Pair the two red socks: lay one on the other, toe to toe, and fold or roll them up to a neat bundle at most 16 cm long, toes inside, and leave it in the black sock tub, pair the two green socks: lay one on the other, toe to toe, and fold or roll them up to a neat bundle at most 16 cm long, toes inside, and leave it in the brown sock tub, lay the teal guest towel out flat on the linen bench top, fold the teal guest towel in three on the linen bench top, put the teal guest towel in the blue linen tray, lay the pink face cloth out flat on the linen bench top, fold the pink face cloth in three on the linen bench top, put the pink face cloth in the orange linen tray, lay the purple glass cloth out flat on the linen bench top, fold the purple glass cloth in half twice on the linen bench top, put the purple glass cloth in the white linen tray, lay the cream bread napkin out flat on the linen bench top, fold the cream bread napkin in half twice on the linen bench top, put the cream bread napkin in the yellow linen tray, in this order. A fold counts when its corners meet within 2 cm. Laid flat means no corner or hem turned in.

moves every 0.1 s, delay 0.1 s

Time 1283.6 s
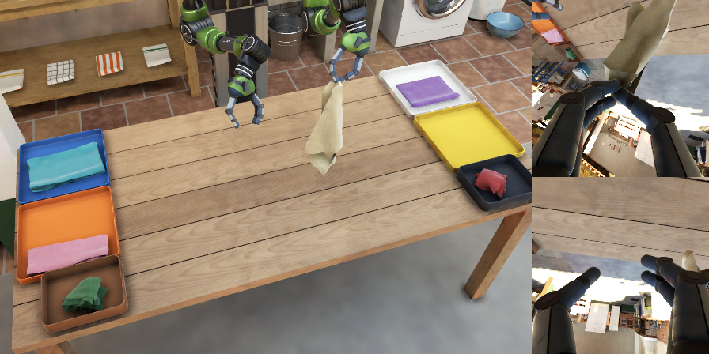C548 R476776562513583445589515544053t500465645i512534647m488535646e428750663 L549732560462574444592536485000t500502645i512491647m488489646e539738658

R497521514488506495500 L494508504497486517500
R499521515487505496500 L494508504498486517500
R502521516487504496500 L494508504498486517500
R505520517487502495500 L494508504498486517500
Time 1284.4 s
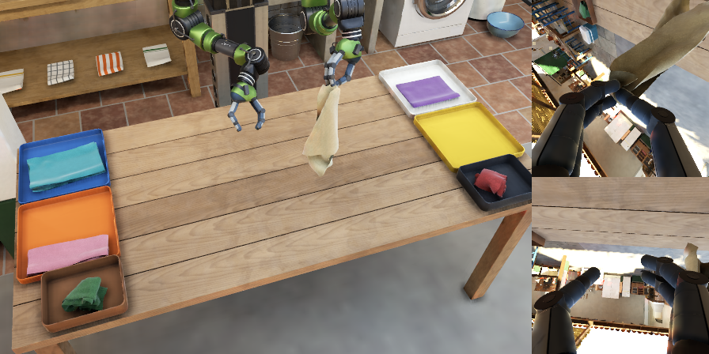C548 R478789571517562423593515533053t500465645i512534647m488535646e418750672 L545736561458555428573568509000t500502645i512491647m488489646e538743668

R520518522487493493500 L493508504501486517500
R523518523488492492500 L493508504501486517500
R526518523488491492500 L493508504501486517500
R528517523488490491500 L493507504502486516500
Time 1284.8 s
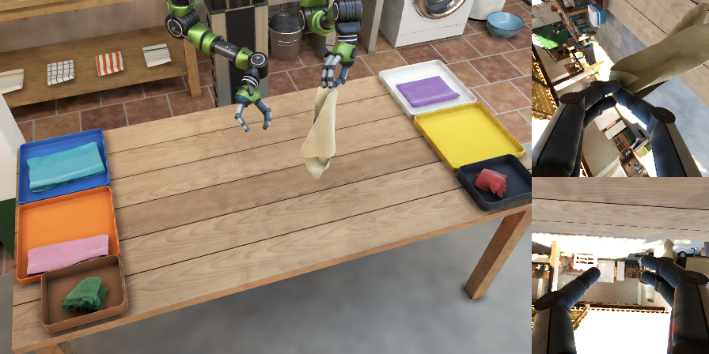C548 R485794578527549417592513537053t500465645i512534647m488535646e414749674 L543739562460548422557580520000t500502645i512491647m488489646e537745672

R530517524488489490500 L493507504502485516500
R532516524489489489500 L493507504503485516500
R533516524490488488500 L492507504503485517500
R535515523491488488500 L492508504503486517500
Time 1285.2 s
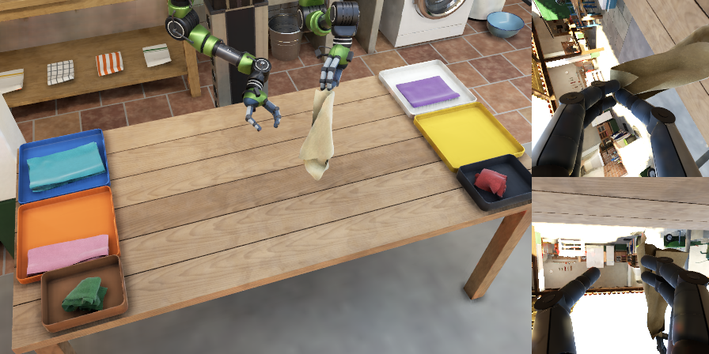C548 R495800585541534415588508546053t500465645i512534647m488535646e413749672 L541741563466543416537588530000t500502645i512491647m488489646e535746676

R535514522492488488500 L493508504504486516500
R530511519493490489500 L494506503503489513500
R524509515495492492500 L496505503503491510500
R515505509497495495500 L497503502
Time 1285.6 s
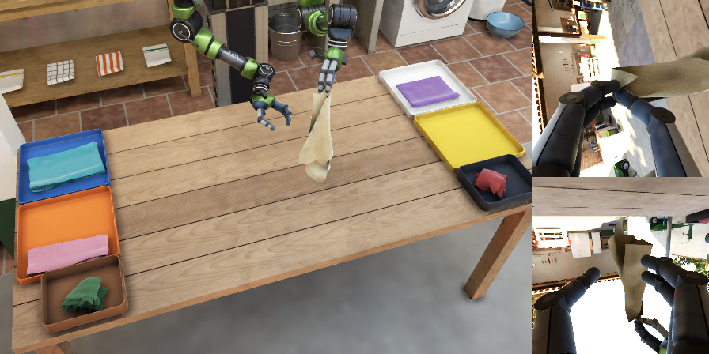C548 R506804592554520419583502556053t500465645i512534647m488535646e418750669 L539744563471540413517591537000t500502645i512491647m488489646e534747679

hold
hold
hold
hold
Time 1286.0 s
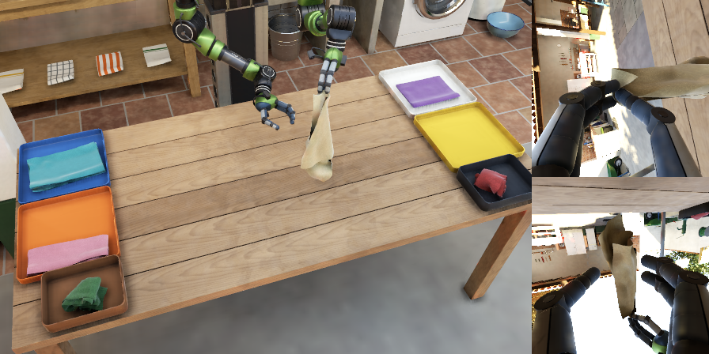C548 R509805593558517420581500559053t500465645i512534647m488535646e420750668 L538744564473541413512591539000t500502645i512491647m488489646e534747679

hold
hold
hold
hold
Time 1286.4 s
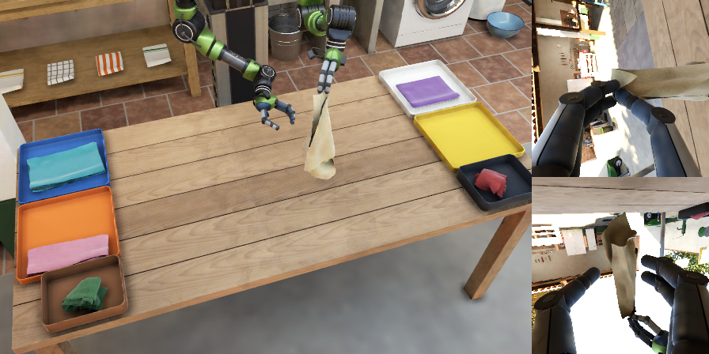C548 R509805593558517420581500559053t500465645i512534647m488535646e420750668 L538744564473541413512591539000t500502645i512491647m488489646e534747679

hold
hold
hold
hold
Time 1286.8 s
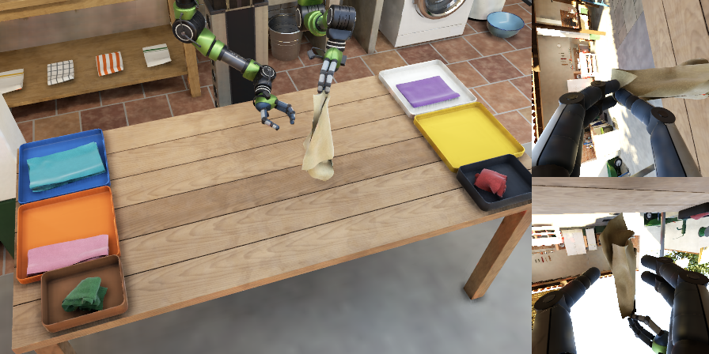C548 R509805593558517420581500559053t500465645i512534647m488535646e420750668 L538744564473541413512591539000t500502645i512491647m488489646e534747679

hold
hold
hold
hold
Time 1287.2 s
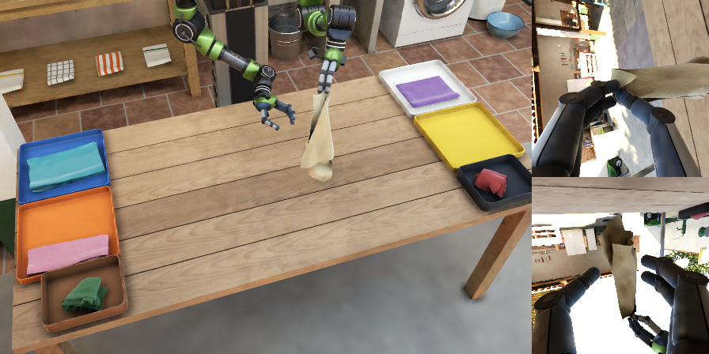C548 R509805593558517420581500559053t500465645i512534647m488535646e420750668 L538744564473541413512591539000t500502645i512491647m488489646e534747679

hold
hold
hold
hold
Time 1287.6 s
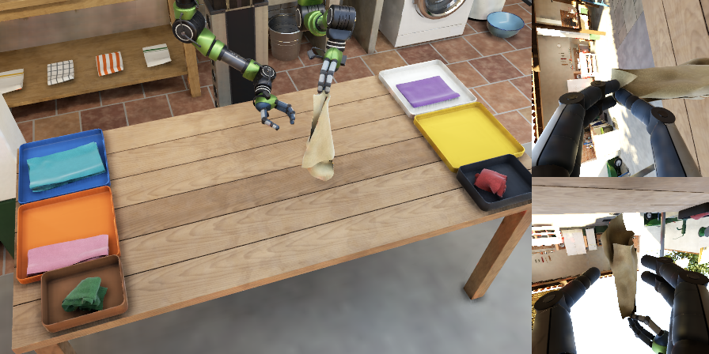C548 R509805593558517420581500559053t500465645i512534647m488535646e420750668 L538744564473541413512591539000t500502645i512491647m488489646e534747679

hold
hold
hold
hold
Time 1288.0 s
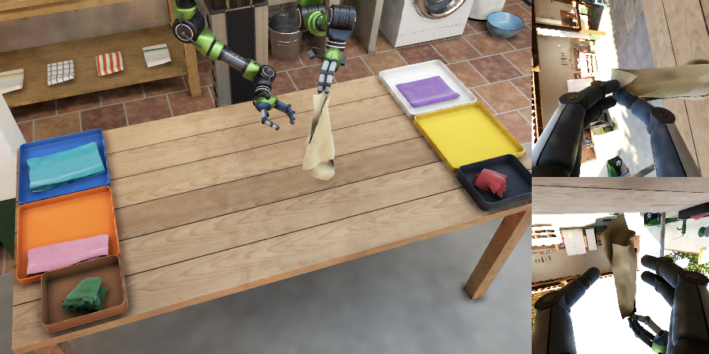C548 R509805593558517420581500559053t500465645i512534647m488535646e420750668 L538744564473541413512591539000t500502645i512491647m488489646e534747679

hold
hold
hold
L498497502499503498500
L497495503497506494500
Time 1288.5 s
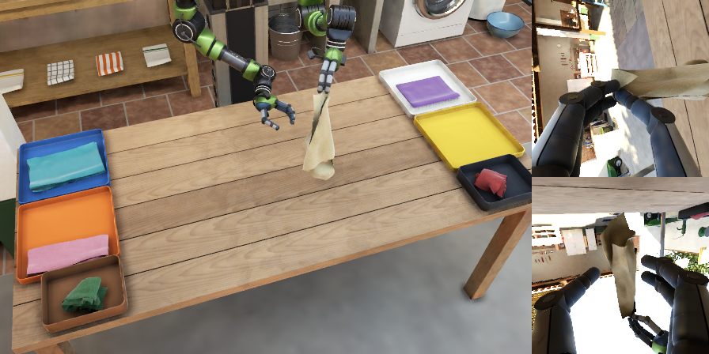C548 R509805593558517420581500559053t500465645i512534647m488535646e420750668 L538744564473541413513591539000t500502645i512491647m488489646e534747679

L496494503496511490500
L495495502496515487500
L495496500496517485500
L495497498496517484500
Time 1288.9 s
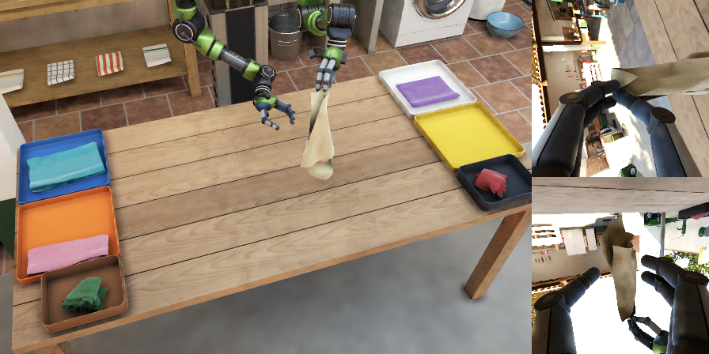C548 R509805593558517420581500559053t500465645i512534647m488535646e420750668 L537743564466541415527591533000t500502645i512491647m488489646e534747679

L495497498496517484500
L495497497496517484500
L495496497496518484500
L494496497497518483500
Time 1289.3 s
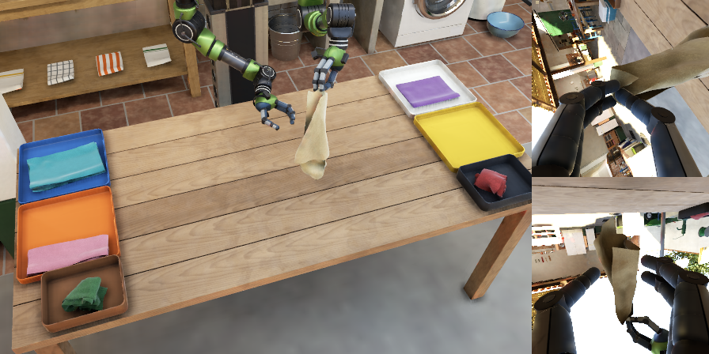C548 R509805593558517420581500559053t500465645i512534647m488535646e420750668 L535742563458544421548585522000t500502645i512491647m488489646e534746677

L494496498497518483500
L494496498497517483500
L494496497497517483500
L494496497498517483500
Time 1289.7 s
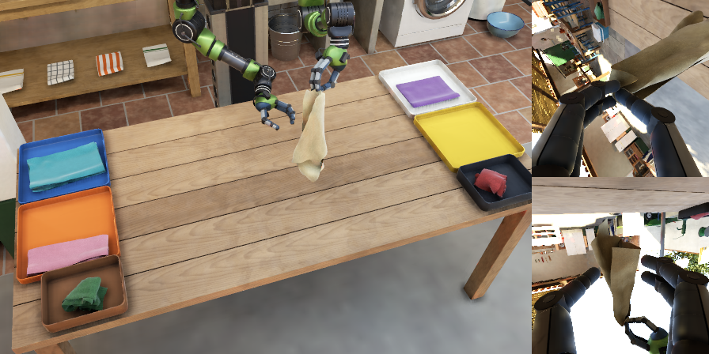C548 R509805593558517420581500559053t500465645i512534647m488535646e420750668 L534741562452550428566575508000t500502645i512491647m488489646e535745673

L495496497498517483500
L495496498498517483500
L494496498499517483500
L494496498499517483500
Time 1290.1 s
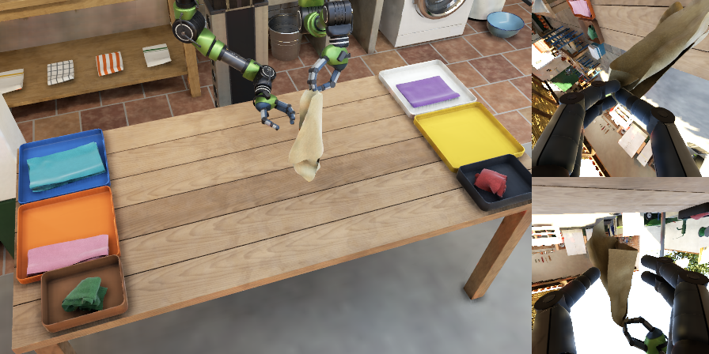C548 R509805593558517420581500559053t500465645i512534647m488535646e420750668 L532741561449558437579561492000t500502645i512491647m488489646e534744670

L494496497499518483500
L495496497499518483500
L494496497500517483500
L494496498500517483500
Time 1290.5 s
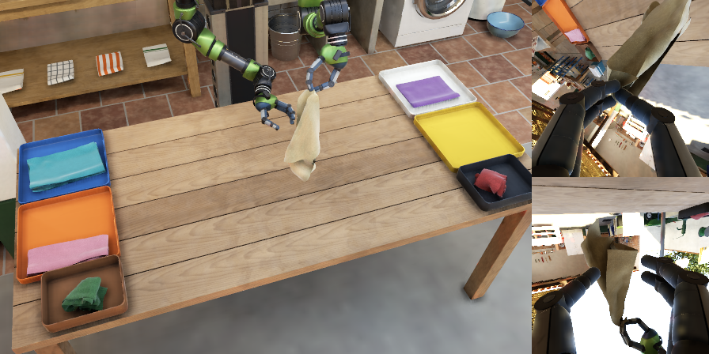C548 R509805593558517420581500559053t500465645i512534647m488535646e420750668 L530740560449568447586545476000t500502645i512491647m488489646e534742666

L494496498500517483500
L494496498500517482500
L494496497500517482500
L494496497501517482500
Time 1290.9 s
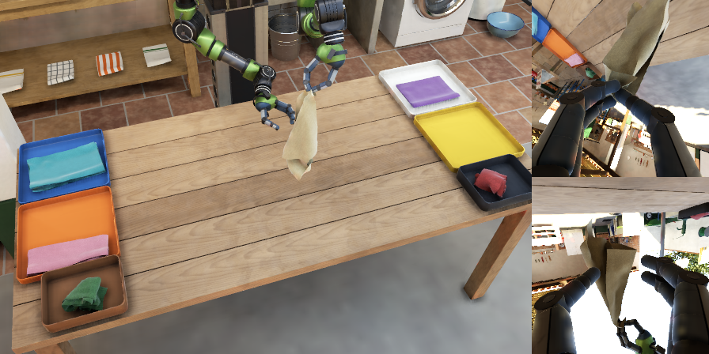C548 R509805593558517420581500559053t500465645i512534647m488535646e420750668 L529739559454578456587528459000t500502645i512491647m488489646e533741661

L494496497501517483500
L494496497501517483500
L494496498502516483500
L493496498502516482500
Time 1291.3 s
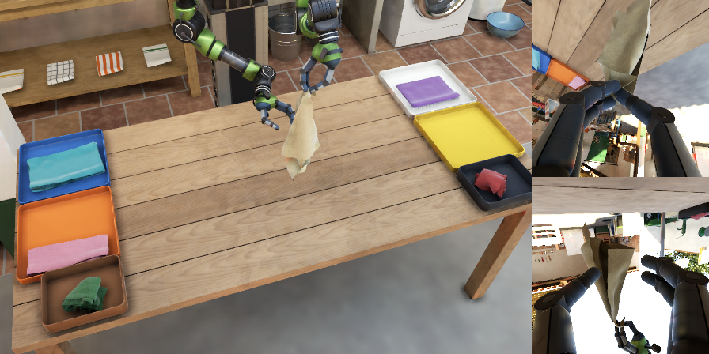C548 R508805593558517420581500559053t500465645i512534647m488535646e420750668 L527739558463586466581513443000t500502645i512491647m488489646e531739658

L493496498502516482500
L493497498502517482500
L493497498503517482500
L493497498503516482500
